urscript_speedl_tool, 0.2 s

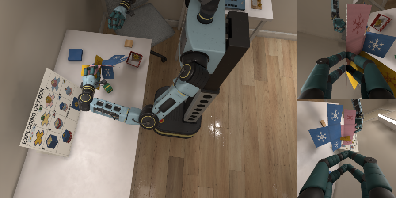R -185 1051 860, -44 21 -87, -35 -93 -5, 0, tips 19 -1 127, 19 7 131, -19 5 130, -19 -3 128. L -263 1032 575, 3 29 96, 29 91 -28, 0, tips 19 4 130, 19 -6 130, -19 -5 130, -19 5 130. Base. Camera 2118, 2 93 37, 100 -2 0

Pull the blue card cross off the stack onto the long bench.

speedl(in_tool([0.058, -0.075, 0.049, -0.52, -0.20, 0.19]), a=5) # right
rq_move(174) # right
set_thumb([0.000, -0.088, 0.011]) # right
set_index([0.000, 0.134, 0.027]) # right
set_middle([0.000, 0.134, 0.024]) # right
set_ring([0.000, -0.129, 0.025]) # right
speedl(in_tool([0.007, -0.114, -0.034, 0.00, 0.00, 0.00]), a=5) # left
rq_move(255) # left
set_thumb([0.000, 0.000, 0.000]) # left
set_index([0.000, 0.000, 0.000]) # left
set_middle([0.000, 0.000, 0.000]) # left
set_ring([0.000, 0.000, 0.000]) # left
set_base([0.000, 0.000, 0.00])
